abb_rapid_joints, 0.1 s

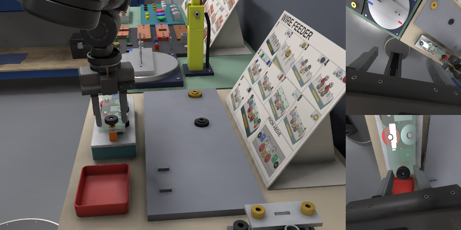R joints 71 62 -91 131 -82 -19 -105, 346 -364 102, 0 0 -100, 99 -13 0, 45. L joints 142 -4 -120 96 -50 49 -167, 457 -10 447, 0 0 -100, 0 -100 0, 110. Torso joints 858. Camera 196 -1110 504, 33 82 -47, 93 -38 -2
T_ROB_R: MoveAbsJ [70.6,61.9,-91.1,130.9,-81.8,-19.1,-104.8], vmax, fine, tool0;
T_ROB_R: g_MoveTo 44.7;
T_ROB_L: MoveAbsJ [142.5,-4.1,-120.0,95.5,-49.5,48.9,-166.5], vmax, fine, tool0;
T_ROB_L: g_MoveTo 110.0;
Set_torso [858.5];

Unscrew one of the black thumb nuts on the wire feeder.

T_ROB_R: MoveAbsJ [70.2,61.8,-90.7,131.2,-82.4,-19.7,-87.7], vmax, fine, tool0;
